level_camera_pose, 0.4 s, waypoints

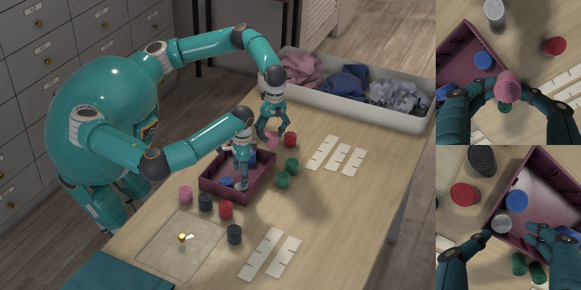R 49 1168 1337, 0 100 5, -13 -5 99, 56, tips 0 -37 146, 12 36 147, -12 36 147. L 157 1129 1495, -2 100 0, 94 2 34, 39, tips 0 29 145, 12 -27 147, -12 -28 146. Base. Camera 1262, -1 62 79, 100 2 0
R512792584500600505487495599056t500500500i500500500m500500500 L539782624498600500594502534039t500500500i500500500m500500500 B500500500

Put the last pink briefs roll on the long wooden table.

R512792584500600505486495599056i500501500 L554795633498600500594501534024t500489497i500510498m500509498
